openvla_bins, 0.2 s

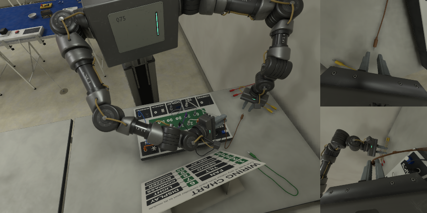R 278 53 728, 84 -38 38, 19 87 45, 11. L 470 8 896, 6 57 82, -85 -40 34, 22. Base. Camera 831, -6 -57 -82

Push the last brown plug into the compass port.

128 128 128 128 128 128 0 129 135 140 129 128 126 51 128 128 128
